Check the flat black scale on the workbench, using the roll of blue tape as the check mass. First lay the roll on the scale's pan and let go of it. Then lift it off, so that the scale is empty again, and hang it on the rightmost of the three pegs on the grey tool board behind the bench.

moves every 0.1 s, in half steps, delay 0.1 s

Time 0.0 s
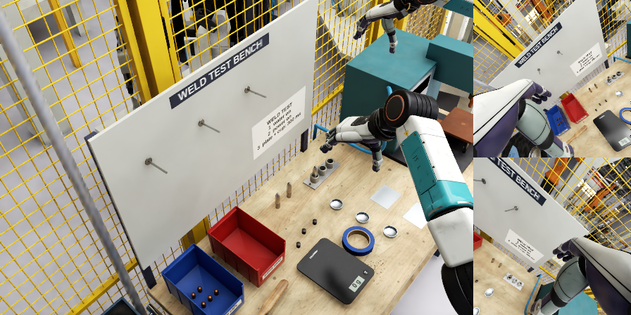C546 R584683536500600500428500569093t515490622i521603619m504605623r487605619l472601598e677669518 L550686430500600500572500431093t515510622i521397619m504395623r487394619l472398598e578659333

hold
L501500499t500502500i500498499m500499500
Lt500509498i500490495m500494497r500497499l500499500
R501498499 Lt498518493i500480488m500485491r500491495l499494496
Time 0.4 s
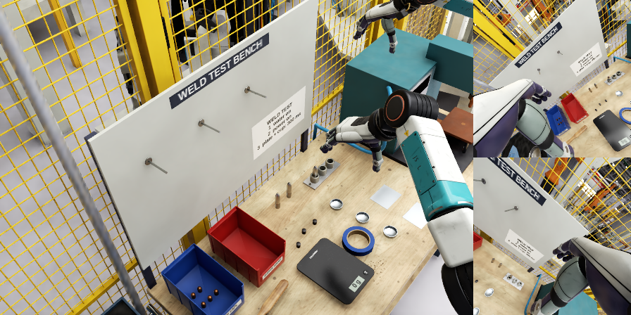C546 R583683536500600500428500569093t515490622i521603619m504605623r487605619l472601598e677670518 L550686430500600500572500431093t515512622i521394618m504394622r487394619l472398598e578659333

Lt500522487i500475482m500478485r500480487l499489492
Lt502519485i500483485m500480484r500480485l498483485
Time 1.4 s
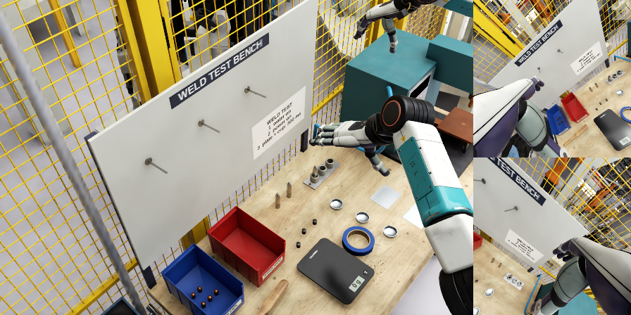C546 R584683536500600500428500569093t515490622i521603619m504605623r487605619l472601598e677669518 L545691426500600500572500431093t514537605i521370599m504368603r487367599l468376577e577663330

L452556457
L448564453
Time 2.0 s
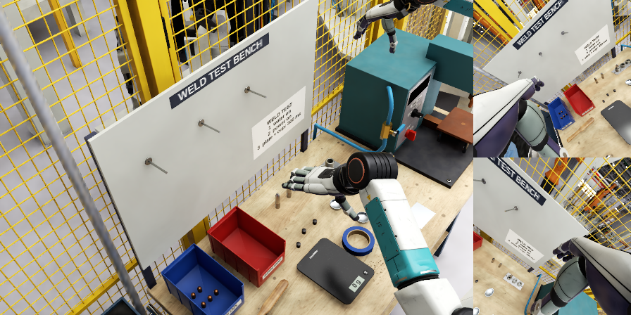C546 R584683536500600500428500569093t515490622i521603619m504605623r487605619l472601598e677669518 L530712412500600500572500431093t514537605i521370599m504368603r487367599l468376577e569689319

L458586466
L463588472
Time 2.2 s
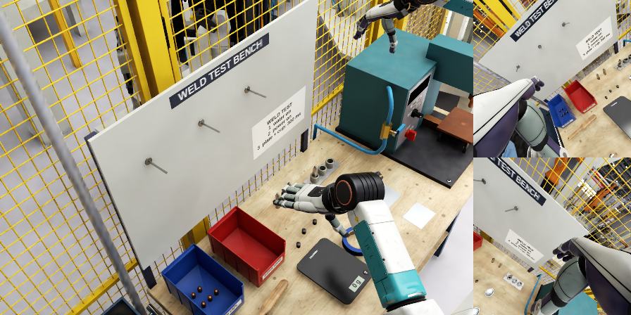C546 R583683536500600500428500569093t515490622i521603619m504605623r487605619l472601598e677669518 L525722409500600501572500431093t514537605i521370599m504368603r487367599l468376577e567702318

L469592477e492626503
Re500500500 L473598484
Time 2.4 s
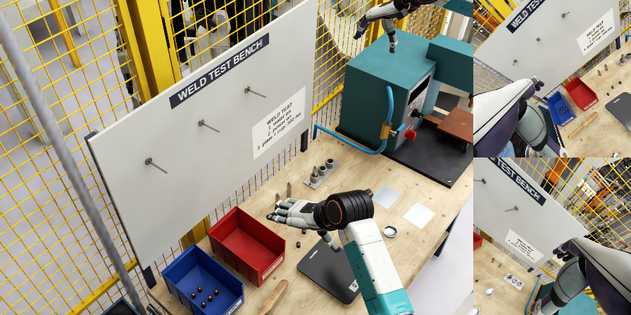C546 R583683536500600500428500569093t515490622i521603619m504605623r487605619l472601598e676670517 L521732406500600501572500431093t514537605i521370599m504368603r487367599l468376577e566716318

L480600491
L490596499e517574503
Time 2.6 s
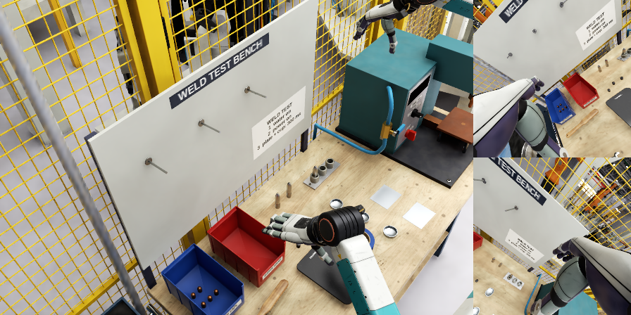C546 R583682536500600500428500569093t515490622i521603619m504605623r487605619l472601598e677669518 L518743405500600500572500431093t514537605i521370599m504368603r487367599l468376577e567728319

L503604508
L508598517
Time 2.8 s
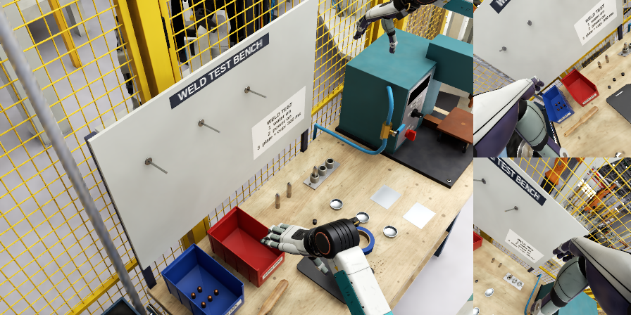C546 R584683536500600500428500569093t515490622i521603619m504605623r487605619l472601598e677670518 L518754406500600500572500431093t514537605i521370599m504368603r487367599l468376577e569735319

L515596527
L522592531
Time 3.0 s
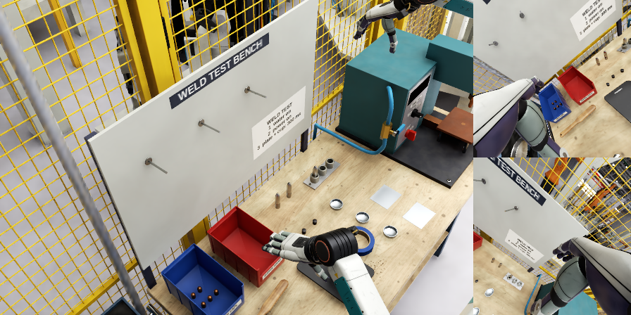C546 R583683536500600500428500569093t515490622i521603619m504605623r487605619l472601598e677670518 L520768409500600500572500431093t514537605i521370599m504368603r487367599l468376577e571739319

L530586538
L537582545
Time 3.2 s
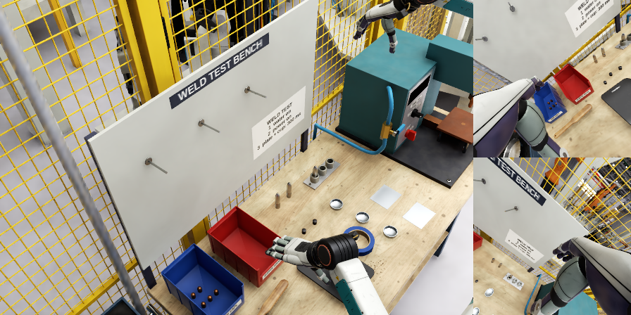C546 R584683536500600500428500569093t515490622i521603619m504605623r487605619l472601598e677670518 L523775413500600500572500431093t514537605i521370599m504368603r487367599l468376577e571743321

L542578551
L546574555
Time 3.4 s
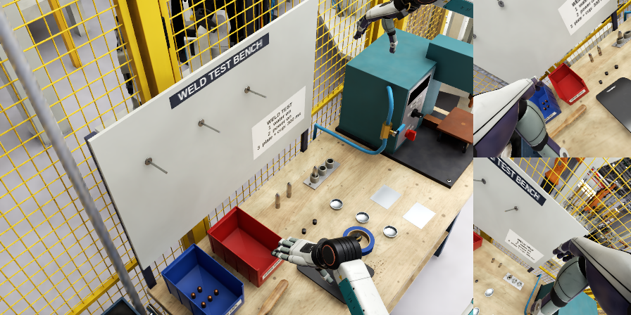C546 R584683536500600500428500569093t515490622i521603619m504605623r487605619l472601598e677670518 L527784418500600500572500431093t514537605i521370599m504368603r487367599l468376577e572749324

L549566558
L555562561
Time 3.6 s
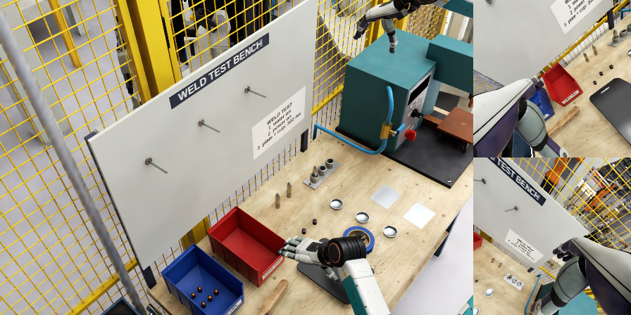C546 R583683536500600500428500569093t515490622i521603619m504605623r487605619l472601598e677670518 L533791424500600500572500431093t514537605i521370599m504368603r487367599l468376577e573757329

L558560561
L558558564
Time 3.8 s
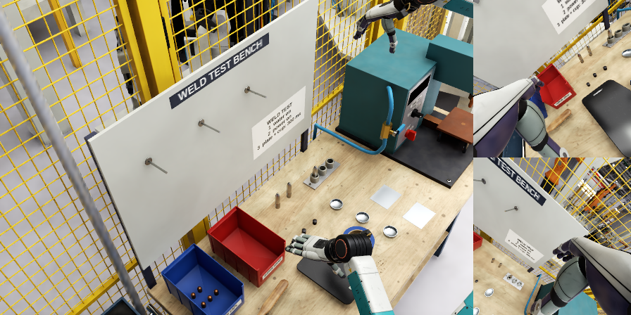C546 R584683536500600500428500569093t515490622i521603619m504605623r487605619l472601598e677670518 L539798431500600500572500431093t514537605i521370599m504368603r487367599l468376577e575764334

L558554567
L559550568
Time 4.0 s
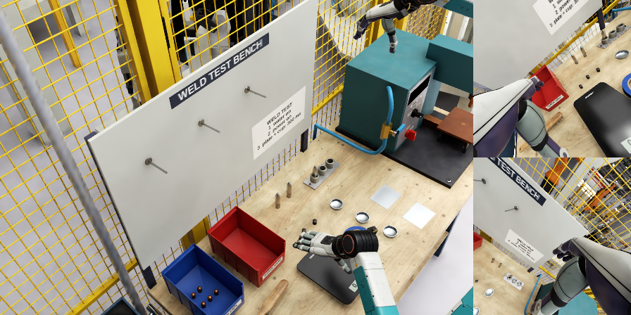C546 R584683536500600500428500569093t515490622i521603619m504605623r487605619l472601598e677670518 L545804439500600500572500431093t514537605i521370599m504368603r487367599l468376577e577771341

L560546567
L562544568
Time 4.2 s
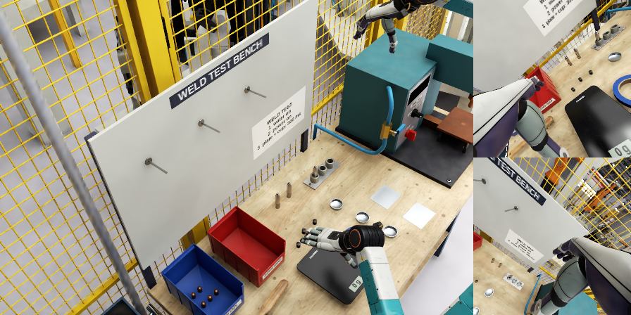C546 R583683536500600500428500569093t515490622i521603619m504605623r487605619l472601598e677670518 L552809446500600500572500431093t514537605i521370599m504368603r487367599l468376577e581777348

L562544568
L563540570
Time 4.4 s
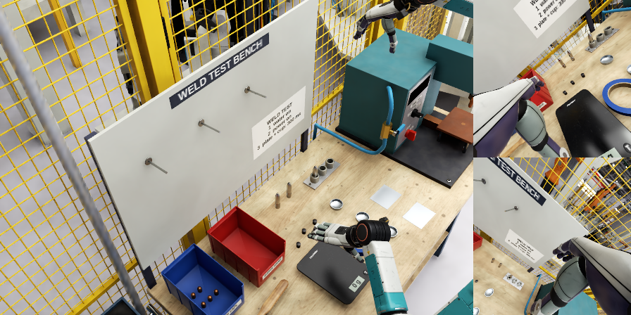C546 R584683536500600500428500569093t515490622i521603619m504605623r487605619l472601598e677670518 L560815456500600500572500431093t514537605i521370599m504368603r487367599l468376577e584783356

L565538571
L565538571
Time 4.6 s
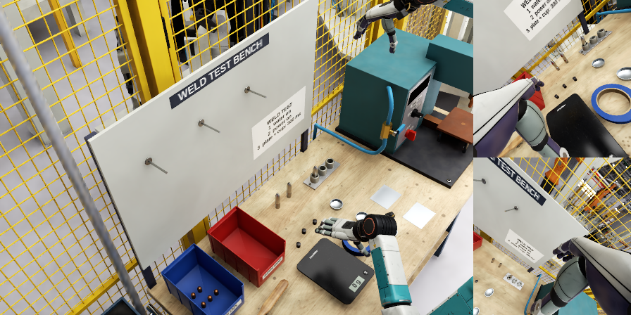C546 R584683536500600500428500569093t515490622i521603619m504605623r487605619l472601598e677670518 L565819461500600500572500431093t514537605i521370599m504368603r487367599l468376577e589787363

L562534568
L559530565
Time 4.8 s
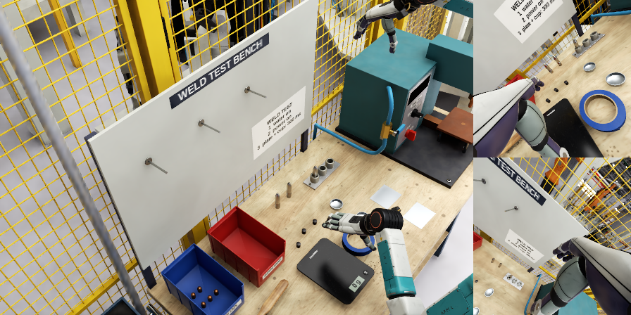C546 R584683536500600500428500569093t515490622i521603619m504605623r487605619l472601598e677670518 L572822469500600500572500431093t514537605i521370599m504368603r487367599l468376577e593790370

L553524557
L545520548
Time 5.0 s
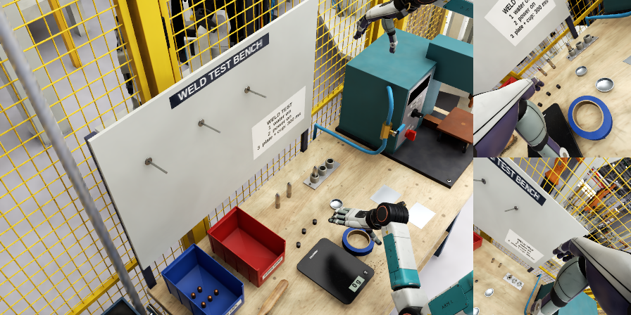C546 R584683536500600500428500569093t515490622i521603619m504605623r487605619l472601598e677670518 L579826477500600500572500431093t514537605i521370599m504368603r487367599l468376577e597792377

L537516537
L527512527
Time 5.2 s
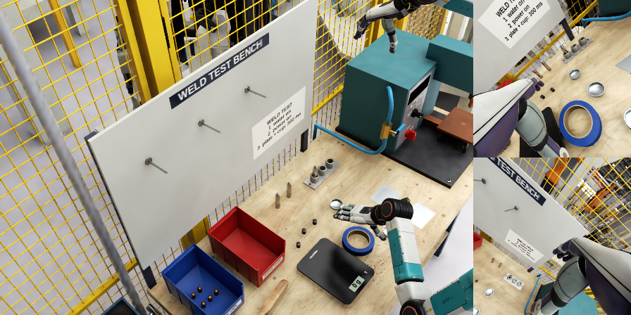C546 R584683536500600500428500569093t515490622i521603619m504605623r487605619l472601598e677670518 L582827480500600500572500431093t514537605i521370599m504368603r487367599l468376577e600793381

L515506516
hold
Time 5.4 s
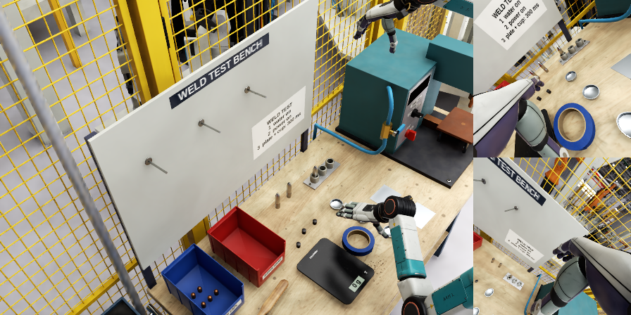C546 R584683536500600500428500569093t515490622i521603619m504605623r487605619l472601598e677670518 L584828482500600500572500431093t514537605i521370599m504368603r487367599l468376577e601793383

hold
hold
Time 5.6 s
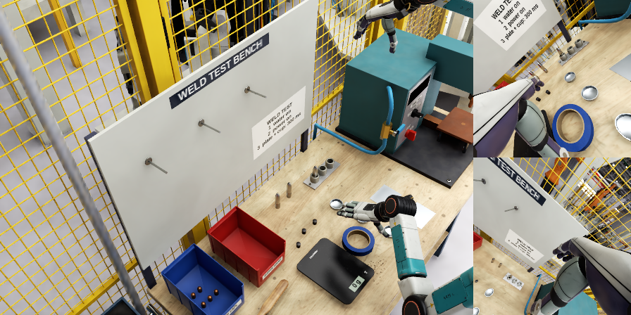C546 R584683536500600500428500569093t515490622i521603619m504605623r487605619l472601598e677670518 L584828482500600500572500431093t514537605i521370599m504368603r487367599l468376577e601793383

hold
L501510499t500498501i500502502m500502502r500503502l501502503
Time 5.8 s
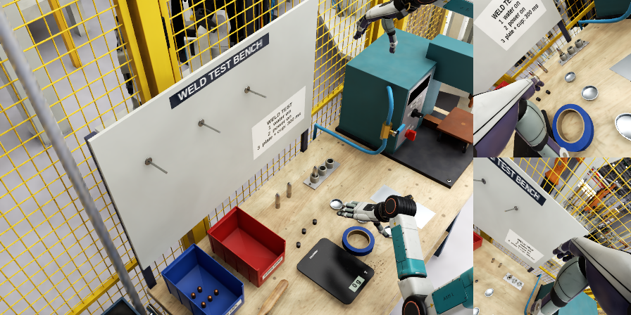C546 R584683536500600500428500569093t515490622i521603619m504605623r487605619l472601598e677670518 L584828482500600500572500431093t514536605i521370599m504368603r487367599l468376577e601793383

L501520499t501495504i500505505m500505505r500506505l501504505
L501532499m500505505l501504505e500498494
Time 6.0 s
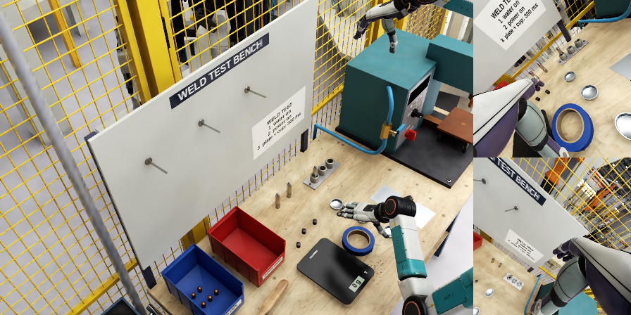C546 R584683536500600500428500569093t515490622i521603619m504605623r487605619l472601598e677670518 L584830482500600500572500431093t514535606i521371601m504370605r487370601l469378579e602793382

L500540500t501495504i500505505m500505505r500504504l501503504
L497550497t500498501i500501500m500501500r500503503l501502503
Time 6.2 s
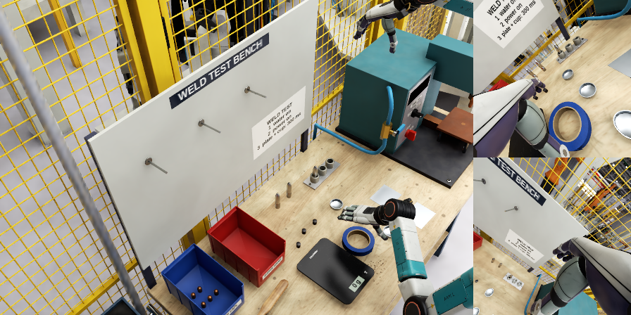C546 R584683536500600500428500569093t515490622i521603619m504605623r487605619l472601598e677669518 L584836482500600500572500431093t515531609i521375605m504374609r487373605l469380583e602793382

L499554499t500491505i500505502m500503501
L499552499t500499500i500502501m500502501l501500500
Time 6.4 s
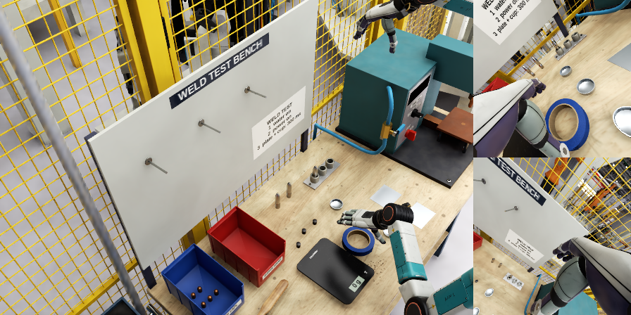C546 R584683536500600500428500569093t515490622i521603619m504605623r487605619l472601598e677669518 L584841482500600500572500431093t515530610i521376604m504374608r487375606l470381584e603793382

L499548499t500497502i500503502l500500501
L499542499t500503498i500497499m500500501
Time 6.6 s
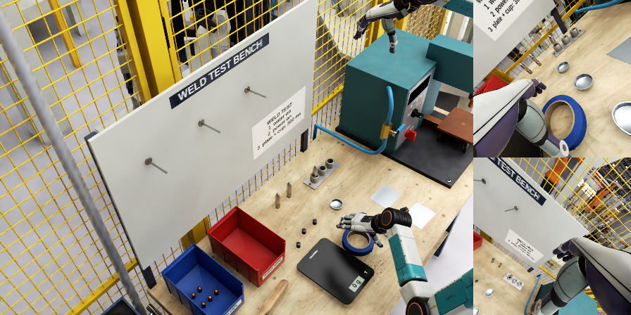C546 R584683536500600500428500569093t515490622i521603619m504605623r487605619l472601598e677669518 L584846482500600500572500431093t515528611i521378606m504376609r487375606l470381584e604794382

L501534499t500501500i500498499m500499500
L501526499t500502499i500500501m500500501
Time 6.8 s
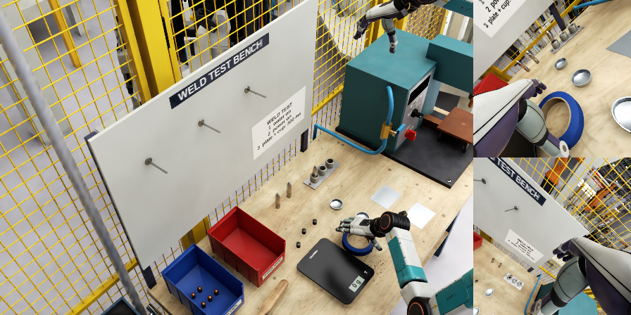C546 R584683536500600500428500569093t515490622i521603619m504605623r487605619l472601598e677669518 L584850482500600500572500431093t515529611i521376605m504375610r487375606l470382584e605794382

L500518500m500501500
L500508500i500501501
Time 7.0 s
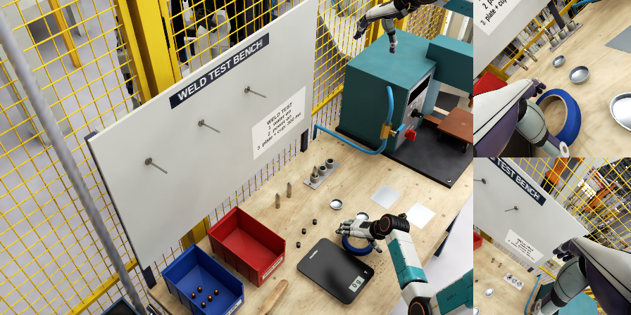C546 R584683536500600500428500569093t515490622i521603619m504605623r487605619l472601598e677669518 L584853482500600500572500431093t515529610i521377606m504376610r487375606l470382584e605794382

hold
hold
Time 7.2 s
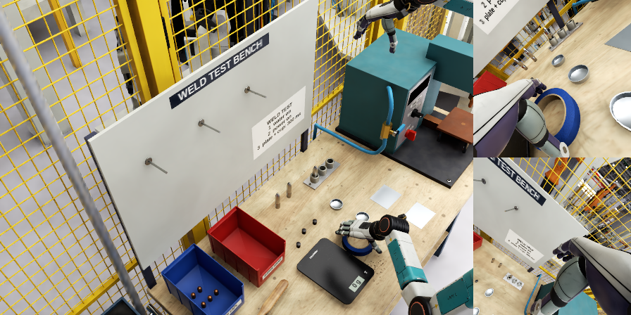C546 R584683536500600500428500569093t515490622i521603619m504605623r487605619l472601598e677669518 L584853482500600500572500431093t515529610i521377606m504376610r487375606l470382584e605794382

hold
hold
L499498499
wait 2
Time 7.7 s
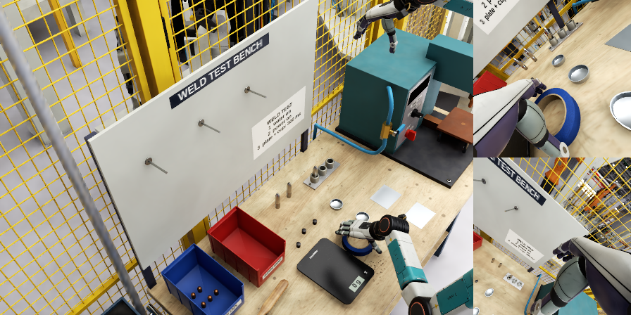C546 R584683536500600500428500569093t515490622i521603619m504605623r487605619l472601598e677669518 L583853482500600500572500431093t515529610i521377606m504376610r487375606l470382584e605794382

hold
Lt500498504i500504503m500502503r500503503l501503504
Lt500492506i500507505m500506505r500507505l502506506
Lt500488507i500510507m500509507r500510507l502509508
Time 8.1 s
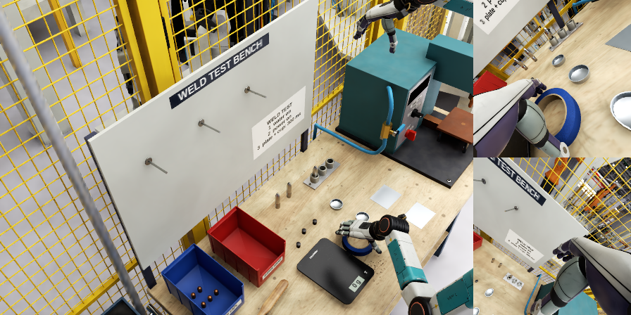C546 R584683536500600500428500569093t515490622i521603619m504605623r487605619l472601598e677669518 L583853482500600500572500431093t515527614i521380608m504378612r487378609l471384587e605794382

Lt500488505i500511507m500511507r500511508l501510508
Lt500494503i500511507m500511507r500511507l500510508
